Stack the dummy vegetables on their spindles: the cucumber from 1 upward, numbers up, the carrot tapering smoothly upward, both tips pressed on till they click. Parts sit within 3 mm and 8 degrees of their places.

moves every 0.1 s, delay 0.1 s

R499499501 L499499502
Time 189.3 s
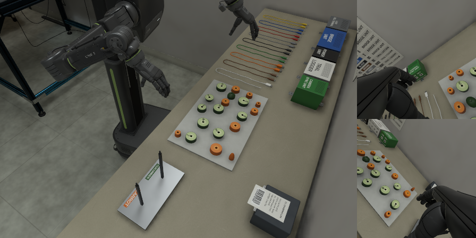C548 R480642414500600500593500464081t513490603i518589604m503590605r489590602l476588586e393632435 L569634488500600500407500536081t513510603i518411604m503410605r489410602l476412586e539581573

B502501495
B505503483
L500500501 B511506468
B516509454
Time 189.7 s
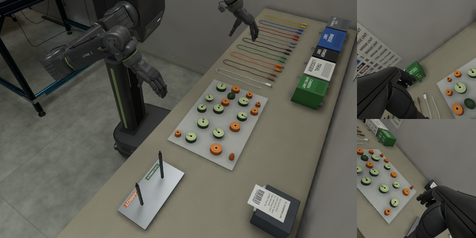C548 R476642413500600500592500461081t513490603i518589604m503590605r489590602l476588586e391632436 L568634485500600500408500539081t513510603i518411604m503410605r489410602l476412586e540581571

B519510442
B522511435
B523512432
B522512434
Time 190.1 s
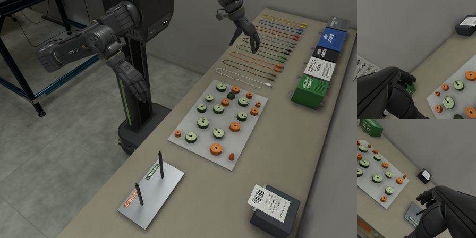C548 R461642410500600500584501445081t513490603i518589604m503590605r489590602l476588586e382632447 L564634463500600500416500555081t513510603i518411604m503410605r489410602l476412586e551582555

B520511440
B517509449
R500499502 B513507462
B508504478
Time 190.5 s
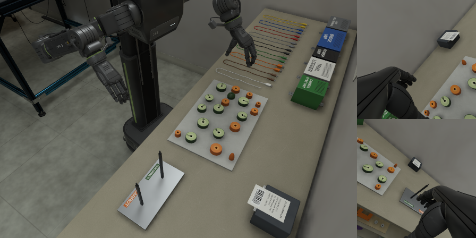C548 R446642410500600500573501432081t513490603i518589604m503590605r489590602l476588586e374632461 L556634444500600500427500568081t513510603i518411604m503410605r489410602l476412586e560581535

hold
hold
hold
hold
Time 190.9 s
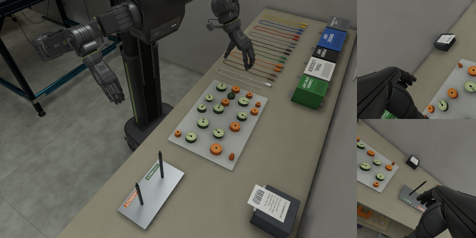C548 R444642410500600500571500430081t513490603i518589604m503590605r489590602l476588586e372632464 L555634442500600500429500570081t513510603i518411604m503410605r489410602l476412586e562581531

hold
hold
hold
hold
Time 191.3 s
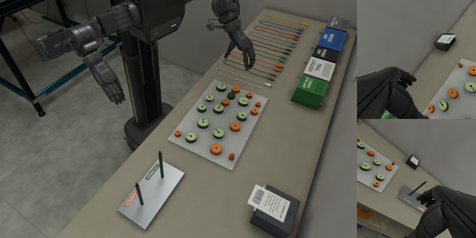C548 R444642409500600501571501430081t513490603i518589604m503590605r489590602l476588586e373632464 L555634442500600500429500570081t513510603i518411604m503410605r489410602l476412586e562582531

hold
hold
Ri501500500r500487501l500496502
Ri502500500m501500500r500463494l502476506
Rm502500500r502448471l505451493
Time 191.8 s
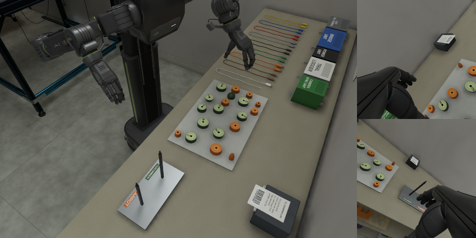C548 R444642410500600500571500430081t513490603i518589604m503590605r489587603l476587586e373632464 L555634442500600500429500570081t513510603i518411604m503410605r489410602l476412586e562581531

Rr502460456l506451469
Rr502484464l504472462
Rr501497484l501494472
Rl500500491
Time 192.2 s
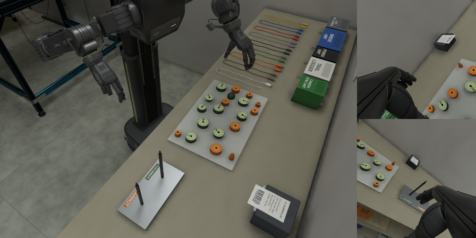C548 R444642410500600500571500430081t513490603i520589604m505590605r491534562l482532562e373632464 L555634442500600500429500570081t513510603i518411604m503410605r489410602l476412586e562581531

Rr500500498
Rr500500496l500500498
R501502501501500499500r500501497
R502505501502501498500r500500498e501505499
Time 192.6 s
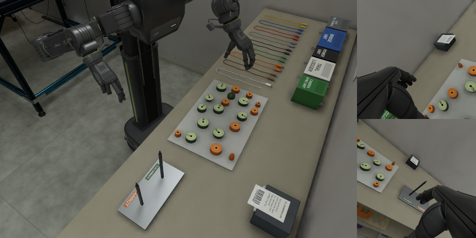C548 R444642410500600501571500430081t513489603i520589604m505590605r492534557l482532552e373632464 L555634442500600500429500570081t513510603i518411604m503410605r489410602l476412586e562581531

R504510500503502496500e503510499
R507514500504503495500e503514499
R510518500505503493500e506518498
R515523501507503492500e507522497
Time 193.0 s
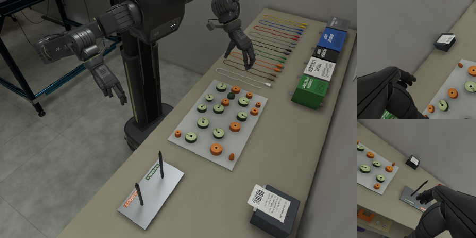C548 R446646409504600504570500428081t513489603i520589604m505590605r492534556l482532550e373634463 L555634442500600500429500570081t513510603i518411604m503410605r489410602l476412586e562581531

R520526502508502490500e510526496
R526530503510502489500e513529494
R533532505511501488500e516532493
R541533508511500488500e521534490
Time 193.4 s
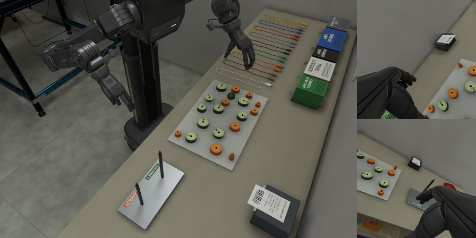C548 R453655410515598513568500426081t513489603i520589604m505590605r492534556l482532550e376642462 L555634442500600500429500570081t513510603i518411604m503410605r489410602l476412586e562582531

R550532512512499487500e525535488
R559530516512497487500e530535485
R567527521512495487500e535533482
R574523526511492488500e540531479
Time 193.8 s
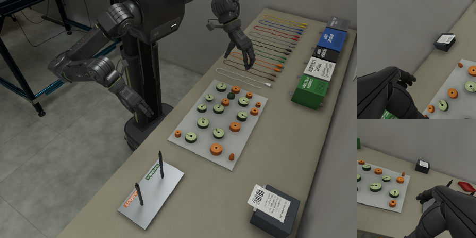C548 R469665413527592527569501427081t513489603i520589604m505590605r492534556l482532550e383653459 L555634442500600500429500570081t513510603i518411604m503410605r489410602l476412586e562581531

R578519532510490488500e545528477
R581514538509489490500e548524476
R581509543508487491500e551518474
R579504548506486493500e552511473
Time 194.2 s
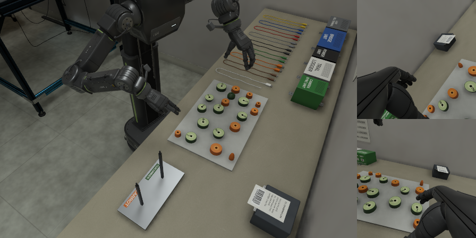C548 R494672423533585540576501435081t513489603i520589604m505590605r492534556l482532550e396661451 L555634442500600500429500570081t513510603i518411604m503410605r489410602l476412586e562581531

R574502552504485494500e552505474
R568500554502485496500e551499474
R560500554500485498500e549493475
R552500552498485499500e546487476
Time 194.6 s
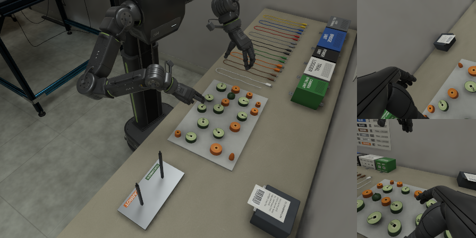C548 R518673439530581550586499449081t513489603i520589604m505590605r492534556l482532550e413664443 L555634442500600500429500570081t513510603i518411604m503410605r489410602l476412586e562581531

R544501548496486500500e544484479
R535502544495487501500e539481481
R528504538495489502500e534480483
R521505532494491503500e530480486
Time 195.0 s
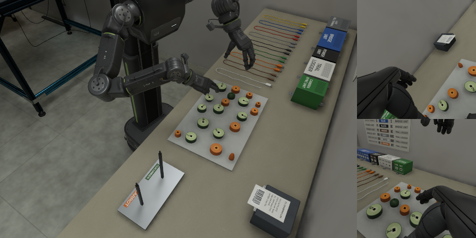C548 R532674453522584550593498463081t513489603i520589604m505590605r492534556l482532550e427660435 L555634442500600500429500570081t513510603i518411604m503410605r489410602l476412586e561581531

R516505526494492503500e525481488
R512505521495494503500e521483491
R508504516496495502500e516486493
R505503511497497501500e511490495
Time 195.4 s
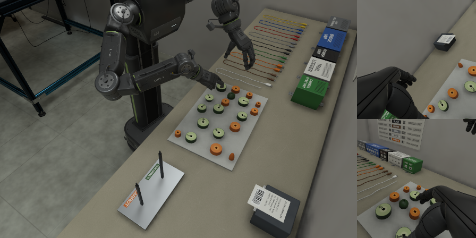C548 R537676461515587547596500471081t513489603i520589604m505590605r492534556l482532550e435653431 L555634442500600500429500570081t513510603i518411604m503410605r489410602l476412586e561581531

R503502507498498501500
R501500504
hold
hold
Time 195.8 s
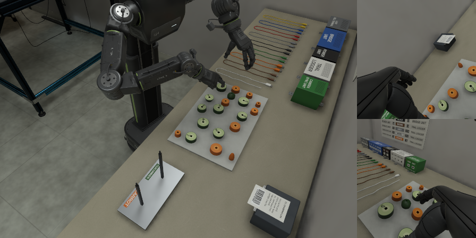C548 R538676463513588545596500473081t513489603i520589604m505590605r492534556l482532550e438651430 L555634442500600500429500570081t513510603i518411604m503410605r489410602l476412586e561581531

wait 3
R500499502
hold
hold
R500499502t500505501i500492501m500495500 L508493510
R500501502t500510501i500487501m500489500 L517487520
R500509503500503500500t500508501i500493501m500488500 L527480530
R499520503500507500500t500506500i500496500m500495500 L534475537e520491538
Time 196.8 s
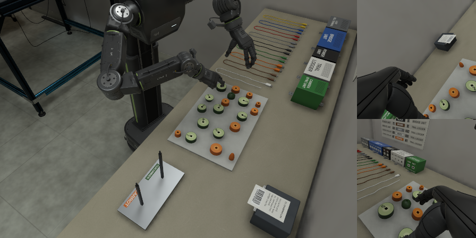C548 R538676463513588545596500473076t513494604i520581605m505584605r492534556l482532550e438651430 L557632444500600500429500570081t513510603i518411604m503410605r489410602l476412586e563581534

R499532503500512500500t500505500i500498500m500496500 L538472540e516486542
R498540503499515499500t500509501i500496500m500496500r500500499l500500499 L538472541e512484543
R498539502499512499500t500502500i500499500m500498500r500499500 L535474538e510488540
R499532502t500507500i500497500m500497500 L529478533e509493533
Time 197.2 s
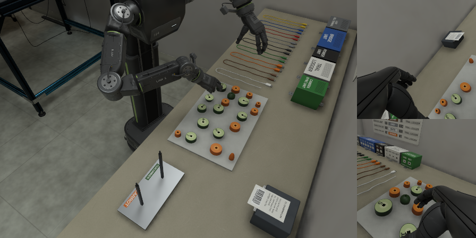C548 R538685463517588544593500463061t513503605i520576606m505576605r492534555l482532550e436655432 L569624455500600500429500570081t513510603i518411604m503410605r489410602l476412586e569577547

R499521501500504500500t500498500i501500500m500501500 L520485522
R500511501t500498500i500501500m500501500 L511491512
Ri500501500m500501500r500501500
hold
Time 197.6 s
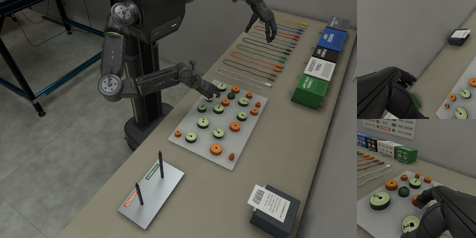C548 R538693464521588542590500457059t513504605i520575606m505576605r492533556l482532550e435659434 L576619463500600500429500570081t513510603i518411604m503410605r489410602l476412586e571575556

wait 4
L499499502
hold
L499499503
hold
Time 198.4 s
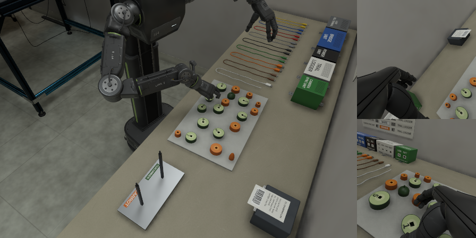C548 R538694464521588542590500457060t513503605i520575606m505576605r492534556l482532550e435660434 L577618464500600500429500570081t513510603i518411604m503410605r489410602l476412586e571575556

hold
hold
hold
R498508501497500495500t500503500i500496500m500495500
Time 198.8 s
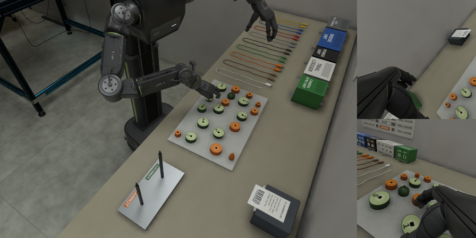C548 R538694464521588542590500457060t513503605i520575606m505576605r492534556l482532550e435660434 L577618464500600500429500570081t513510603i518411604m503410605r489410602l476412586e571575556

R497515501495500490500 L500499502
R497517501494500487500t500503500i500496500m500495500
R497514501494499488500t500503500i500496500m500495500 L500498502
R498509502496499491500t500503500i500496500m500495500 L501498502
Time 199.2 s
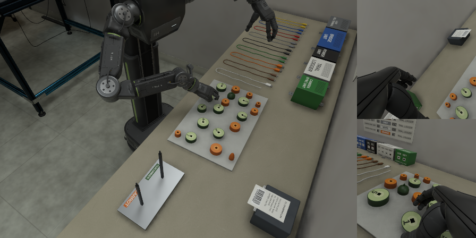C548 R537698463529588538590489457052t513506605i520571606m505571605r492534556l482532550e431662436 L577618464500600500429500570081t513510603i518411604m503410605r489410602l476412586e571575556

R499504501497500495500t500503500i500496500m500495500
Rt500503500i500495500m500495500 L501499503
Rt500503500i500495500m500495500 L501499503
R499500501t500504500i500495500m500495500 L501498504
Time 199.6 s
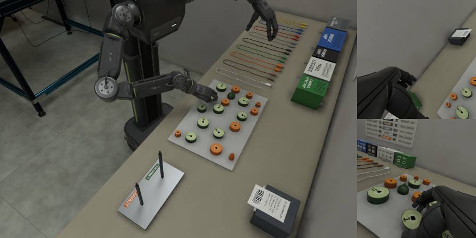C548 R537699463534587535589482458043t513510605i520566606m505564605r492534556l482532550e429665438 L577618464500600500429500570081t513510603i518411604m503410605r489410602l476412586e571575557

Rt500504500i500494500m500495500 L501498503
Rt500499500i500494500m500499500 L501498503
Ri500494500 L501498503
Rt500504499i500498499m500497499 L502498503
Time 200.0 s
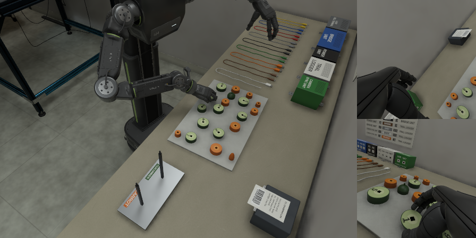C548 R537699463534587535589482458038t513510605i520559606m505562606r492534556l482532550e428665438 L578618465500600500429500570081t513510603i518411604m503410605r489410602l476412586e572575557

Rt500512499i500497499m500494499r500500498l501501499 L502498504
Ri499496499l501501498 L502498504
Rt500512499i499495499m500494498r500500497 L501498503
Rm500492497l500500498 L501497503
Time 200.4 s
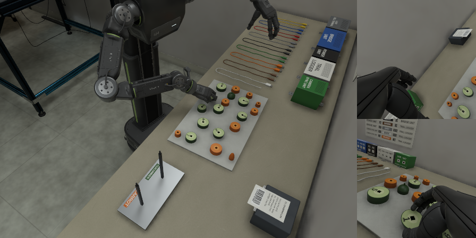C548 R537699463534587535589482457034t513513605i520557605m505561606r492534554l482533548e428665438 L578617466500600500429500570081t513510603i518411604m503410605r489410602l476412586e572575558

R500499501t500513498i500495499m500489497r500500498l500500498 L501497503
R500494501r500500498 L502498503
R500487501t500514498m500490497r500500498l500500498 L502498504
R499475500i499495499r500500498 L502498504
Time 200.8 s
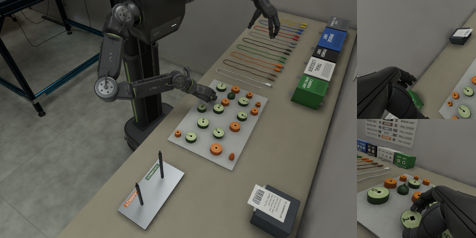C548 R537699463534587535589482457033t513513605i520556605m505560606r492534551l482533546e428665438 L579617466500600500429500570081t513510603i518411604m503410605r489410602l476412586e572575559

R498463498500501500500t500515498r500500498l500501498 L501497504
R493453490500503500500r500500498 L501497504
R488448479500506500500t501516497m500490497r500501498 L501497503
R481452466500509500500t501518496i499494498m500489496l500501499e480466486 L502498503
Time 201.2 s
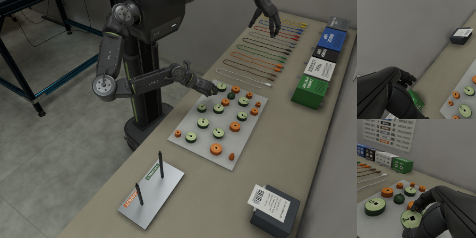C548 R536687461535587535588482456033t513513605i520556605m505560606r492534549l482534544e428661436 L580616467500600500429500570081t513510603i518411604m503410605r489410602l476412586e572575560

R476458455500511500500 L502498503
R473464448500512500500r499501499 L502498504
R471467445500513500500
R471469444500514500500 L501498504
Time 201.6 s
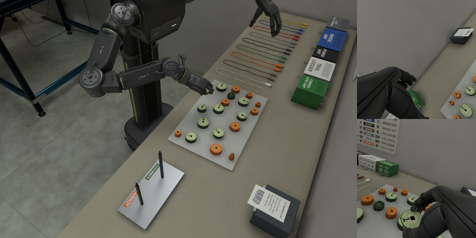C548 R529674447539587530582482445033t513513604i520556605m505560606r492535548l482535543e420650432 L581616468500600500429500570081t513510603i518411604m503410605r489410602l476412586e573575560

R471470443500515500500 L502498504
R470471443500516500500 L502497504
R470471443500516500500
R470473443500516500500 L502498503
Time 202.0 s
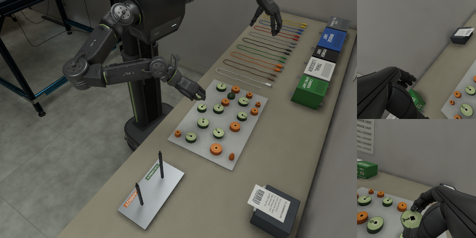C548 R520665428543587524572483433033t513513604i520556605m505560606r491536547l482535543e410640432 L581615469500600500429500570081t513510603i518411604m503410605r489410602l476412586e573575561

R470475442500516500500 L502498504
R469477441499517500500 L502498504
R469480440499517500500 L502498504
R468483440499516500500 L502498504
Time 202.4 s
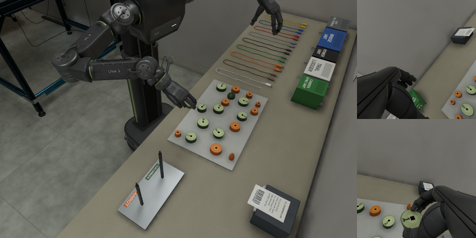C548 R510657409547587516559483421033t513513604i520556605m505560606r491536547l482535543e402632434 L582615469500600500429500570081t513510603i518411604m503410605r489410602l476412586e573575562

R468485439499516500500
R468488439500515500500 L502498503
R468491438500515500500 L502498503
R468494438499514500500
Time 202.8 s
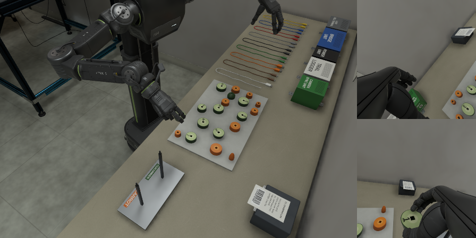C548 R500653389549587508545483412033t513513604i520556605m505560606r491536547l482535543e399629436 L582614470500600500429500570081t513510603i518411604m503410605r489410602l476412586e573575562

R469497439499512500500 L501498503
R471499444499511500500 L501499504
R474501450499509501500 L501499504
R480504462e509502495 L501499503
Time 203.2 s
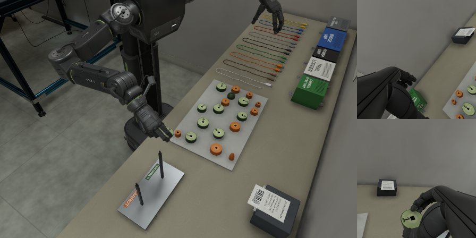C548 R490652369550587501533483407033t513513604i520556605m505560606r491536547l482535543e400629435 L583614470500600500429500570081t513510603i518411604m503410605r489410602l476412586e574575563

R486506473e508502496 L501499503
R492505485499502500500i499494499m499488496r500501499
hold
hold
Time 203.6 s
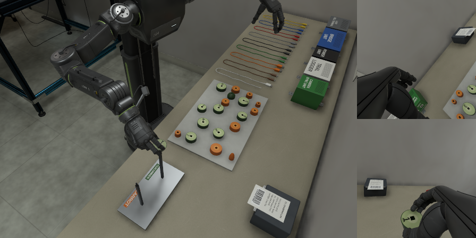C548 R486653360550587499529483406032t513513604i520556605m505560606r491536547l482535543e402630434 L583614470500600500429500570081t513510603i518411604m503410605r489410602l476412586e574575563

L500499502
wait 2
R500500500499498496500
R500502499498496491500
R499505499498496491500
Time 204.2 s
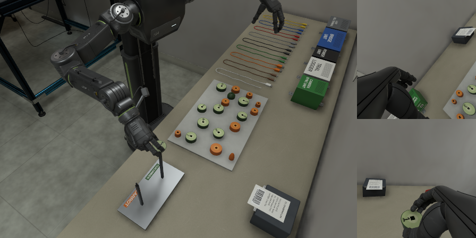C548 R486654360550586499529482406032t513513604i520556605m504560606r491536547l482535543e402630434 L583614471500600500429500570081t513510603i518411604m503410605r489410602l476412586e574575563

R498508500
R499511501
R500513501
R500516502
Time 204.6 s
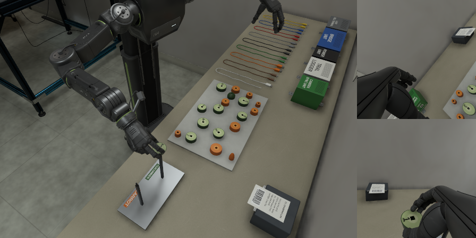C548 R485656359557582499531478407032t513513604i520556605m504560606r491536547l482535543e401630435 L583614470500600500429500570081t513510603i518411604m503410605r489410602l476412586e574575563

R500520502
R500529502
R500538501
R500548501
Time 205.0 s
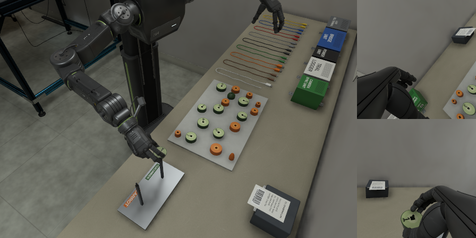C548 R486663359557582499531478407032t513513604i520556605m504560606r491536547l482535543e401632435 L583614471500600500429500570081t513510603i518411604m503410605r489410602l476412586e574575563

R500555501
R500558501
R500557501
R500552501
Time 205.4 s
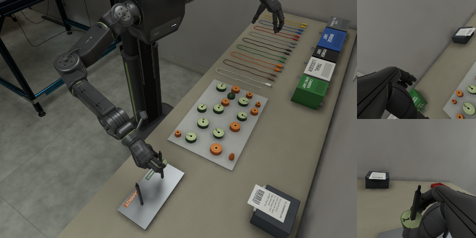C548 R486679359557582500531478407032t513513604i520555605m504560606r491536547l482535543e403637435 L583614471500600500429500570081t513510603i518411604m503410605r489410602l476412586e574575563

R500544502
R500532502
R500522501
R500512501t500518497i500495499
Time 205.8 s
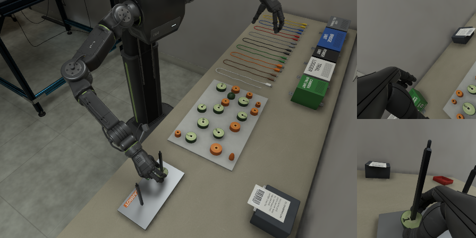C548 R486694359557582500531478407032t513513604i520555605m504560606r491536547l482535543e406644435 L583614470500600500429500570081t513510603i518411604m503410605r489410602l476412586e574575563

hold
hold
hold
hold
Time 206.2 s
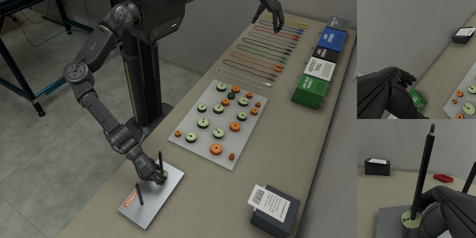C548 R485698359557582499531478407032t513513604i520555605m504560606r491536547l482535543e407646435 L583614471500600500429500570081t513510603i518411604m503410605r489410602l476412586e574575563

Rt499514498i499497499m501491497
Rt500505500i500499500m500497499
Rt500499500i500501500m500501500
Rt500499500i500502500
Rt500499500i500503500m500502500
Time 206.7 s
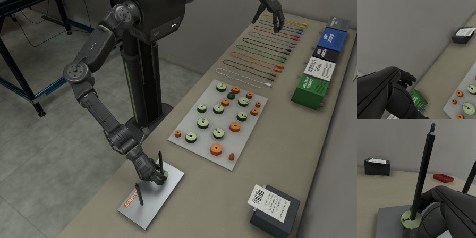C548 R485698359557582499531478407034t513511605i520555605m505561606r491536547l482535543e407646435 L583614471500600500429500570081t513510603i518411604m503410605r489410602l476412586e574575563

Rt500498500i500503500m500502500
R500499502t500495500i500507500m500507500r500499501l500500501
Rt500491500i500516500m500511500l500500502
Rt500488500i500519500m500514500r500498505l500498504
